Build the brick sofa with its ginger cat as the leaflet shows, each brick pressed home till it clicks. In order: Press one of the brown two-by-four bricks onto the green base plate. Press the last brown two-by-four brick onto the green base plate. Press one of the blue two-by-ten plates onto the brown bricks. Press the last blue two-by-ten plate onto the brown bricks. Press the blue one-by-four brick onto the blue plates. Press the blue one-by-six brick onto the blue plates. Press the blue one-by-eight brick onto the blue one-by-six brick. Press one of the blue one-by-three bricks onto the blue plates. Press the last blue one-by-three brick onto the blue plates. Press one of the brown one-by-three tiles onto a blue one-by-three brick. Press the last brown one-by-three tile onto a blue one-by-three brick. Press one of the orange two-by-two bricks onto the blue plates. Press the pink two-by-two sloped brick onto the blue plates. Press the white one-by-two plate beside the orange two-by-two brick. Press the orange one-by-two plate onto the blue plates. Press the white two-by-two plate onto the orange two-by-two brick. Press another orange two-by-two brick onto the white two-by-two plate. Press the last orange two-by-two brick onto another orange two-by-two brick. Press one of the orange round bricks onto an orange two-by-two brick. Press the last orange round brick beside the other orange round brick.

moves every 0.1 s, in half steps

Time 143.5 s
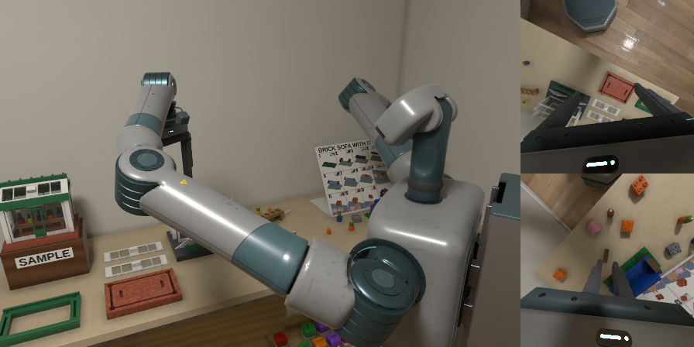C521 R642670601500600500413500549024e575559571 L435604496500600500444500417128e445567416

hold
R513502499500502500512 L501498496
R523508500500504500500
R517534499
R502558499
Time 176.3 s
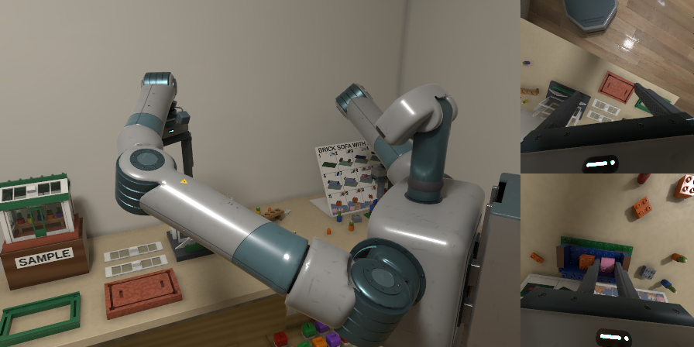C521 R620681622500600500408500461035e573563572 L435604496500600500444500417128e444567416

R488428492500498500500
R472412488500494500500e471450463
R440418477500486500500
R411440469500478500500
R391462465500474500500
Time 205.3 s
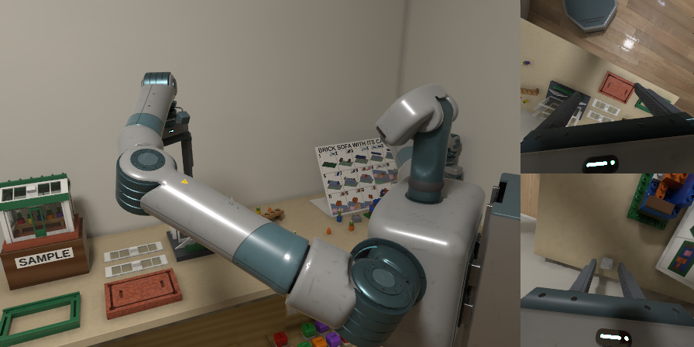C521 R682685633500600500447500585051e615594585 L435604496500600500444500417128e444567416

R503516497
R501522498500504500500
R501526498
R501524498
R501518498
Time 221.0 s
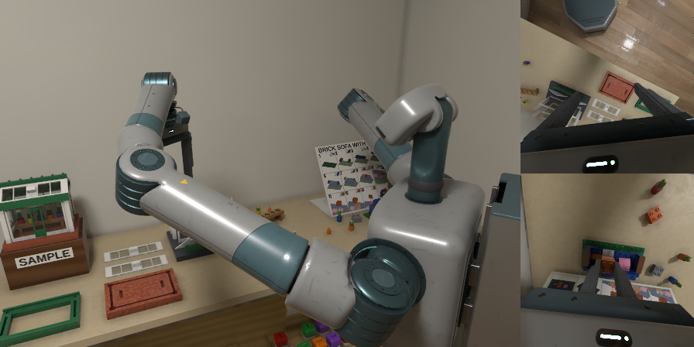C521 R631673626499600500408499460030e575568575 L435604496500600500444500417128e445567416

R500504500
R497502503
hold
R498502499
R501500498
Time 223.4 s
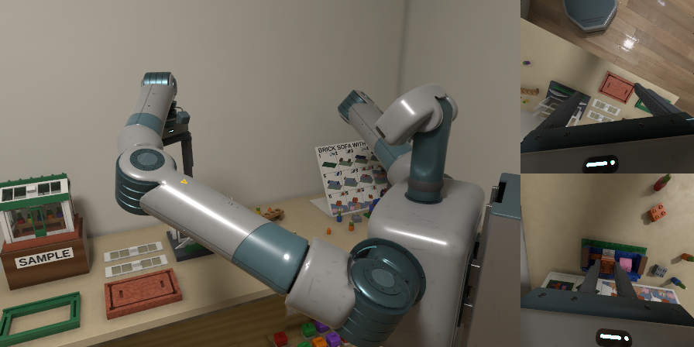C521 R631676627500600500408500460045e576569576 L435604496500600500444500417128e445567416

hold
hold
R501494498
R499476496
R496456491500496500500
R487442465500484500500
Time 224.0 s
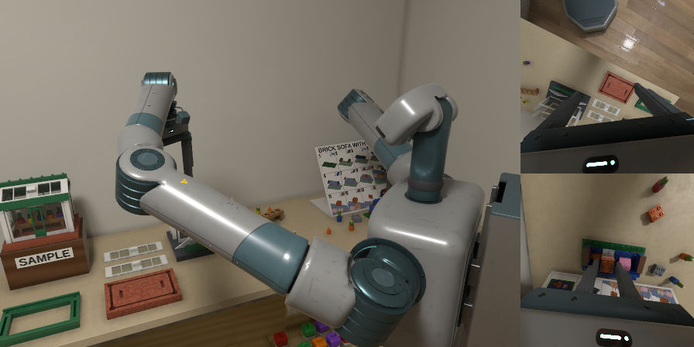C521 R631673627500600500408500460039e575567575 L435604496500600500444500417128e444567416

R476442437500468500500e470436460
R474456416500458500500e470426452
R475476404500456500512e476432454
R483502398498456499500e486444461
R486522396498454499500
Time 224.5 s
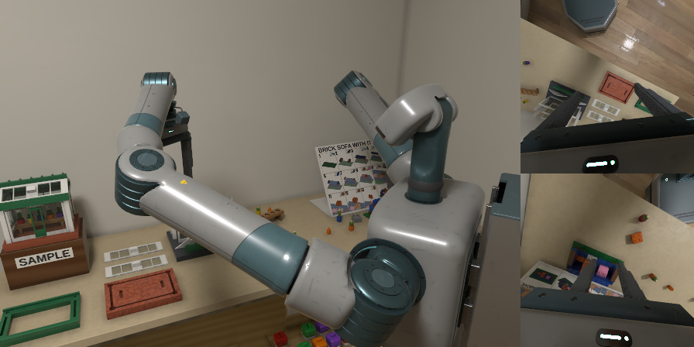C521 R626665611500600501422500438051e570551565 L435604495500600500444500417128e445567416

R485536400498454499500
R479544407498454499500
R474548416498456499500
R473548428500460500500
R477548443500468500500
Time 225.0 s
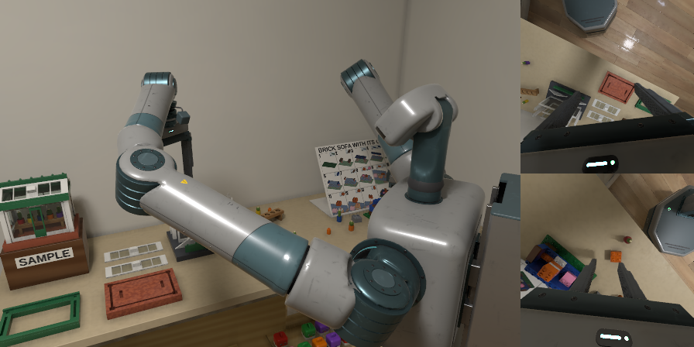C521 R621676590500600500451500413051e574543561 L435604496500600500444500417128e445567416

R482544460500478500500e531498509
R490534476498488499500e523506513
R497522489e514508510
R499510496e502510507
Re497508503
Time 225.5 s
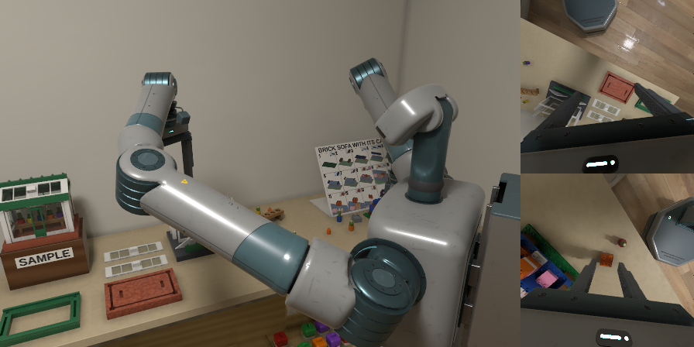C521 R618683584500600499460499408051e580543562 L435604496500600500444500417128e445567416

R501498498
hold
hold
hold
R502502499502502501500
R504508501502504501500
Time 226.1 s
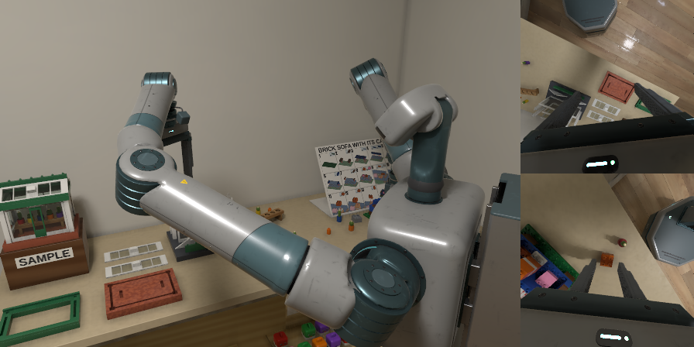C521 R619684585500600500460500409051e580543563 L435604496500600500444500417128e445567416

R504516501502504501500
R502522501502504501500
R500524500
R501524498
R501518498
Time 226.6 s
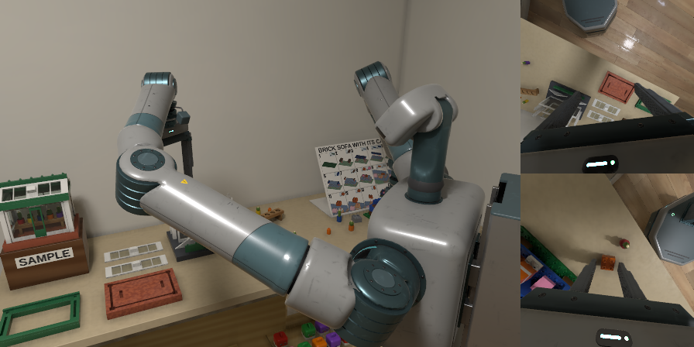C521 R619689585500600500458500409051e584546566 L435604496500600500444500417128e445567416

R501512498
hold
hold
hold
R501498496500500500460
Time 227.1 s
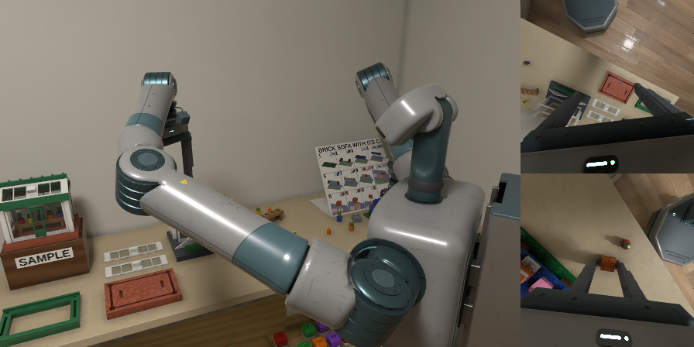C521 R619690585500600501458501409049e586547566 L435604496500600500444500417128e445567416

R501498496500500500460
R501498498500500500466
hold
R501498498
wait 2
R501476496
R502452501500502500500
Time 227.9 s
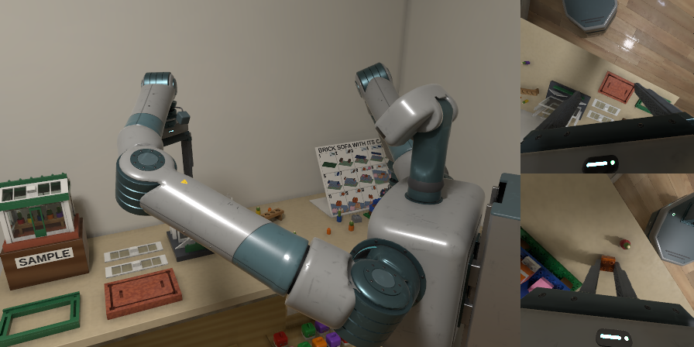C521 R619690585500600500458500409030e585547566 L435604496500600500444500417128e445567416

R514424516500514500500
R528410533500526500500
R540410551500536500500
R545420563500542500500
R545434575498546499500
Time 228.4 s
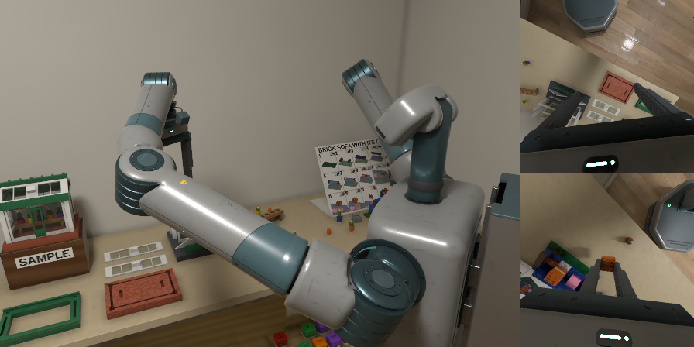C521 R625672594500600501440500420030e574544561 L435604496500600500444500417128e445567416

R543446583500546500500
R535460589500546500500
R526474593500544500500
R514488591500542500500e506558537
R505500585502540501500e509554534
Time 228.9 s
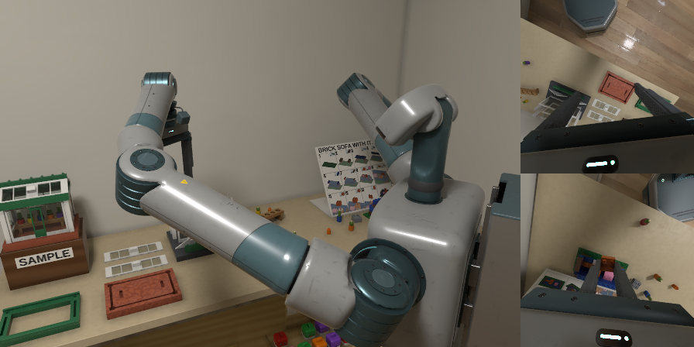C521 R632664614500600499416499445030e573556569 L435604496500600500444500417128e445567416

R502510567502532501500e509546527
R500518546502522501500
R499518525502512501500
R500516508
R502508501
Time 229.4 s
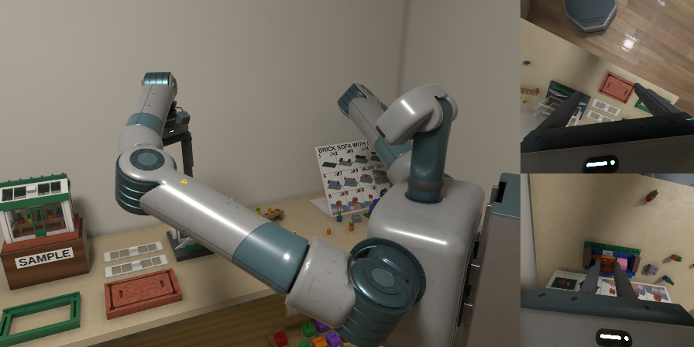C521 R632667625500600499408499460030e575563573 L435604496500600500444500417128e444566416

R501504496
hold
hold
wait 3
R501502498
R502506499
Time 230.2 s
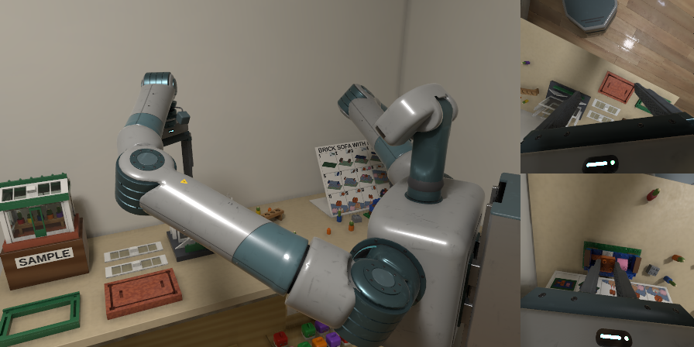C521 R632668624500600500408500460030e575564573 L435604496500600500444500417128e444566416

R502510499
R501508498
R501504496
R501500496
hold
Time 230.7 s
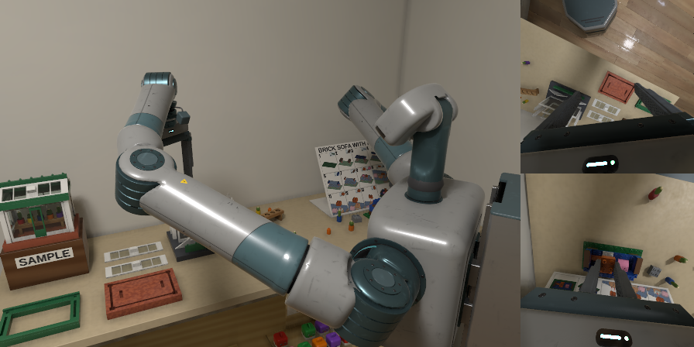C521 R632670625500600500408500460030e575565574 L435604496500600500444500417128e444566416

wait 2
R501502498
R501508498
R501510498
R501512498
R501510498
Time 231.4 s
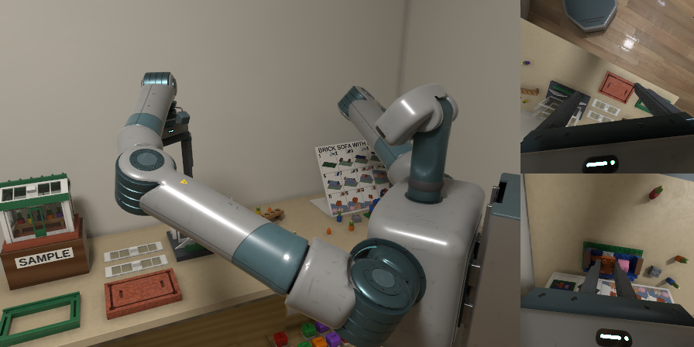C521 R632671625500600500408500460030e575566574 L435604496500600500444500417128e444566416

R501508498
R501504498
R501498498
hold
hold
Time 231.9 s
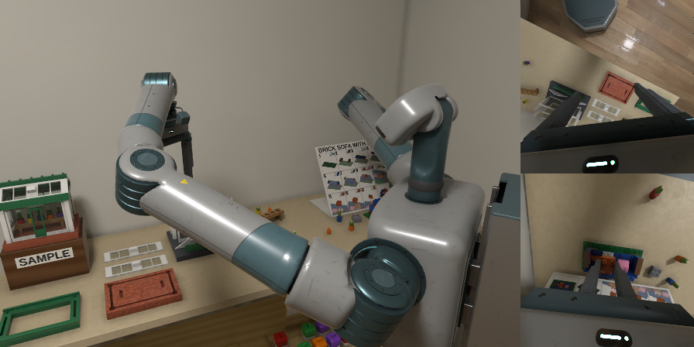C521 R632671625500600500408500460030e575566574 L435605496500600500444500417128e445567416

R501498496
hold
hold
R501498496500500500515
R501498496500500500509
hold
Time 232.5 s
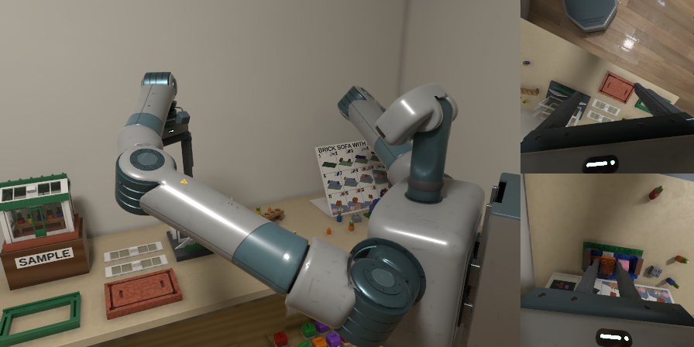C521 R632671624500600500408500460039e575566574 L435604496500600500444500417128e444566416

hold
R501494498
R499476498
R491456495500502500500
R456444487500506500500e458470471
R417446476500508500500
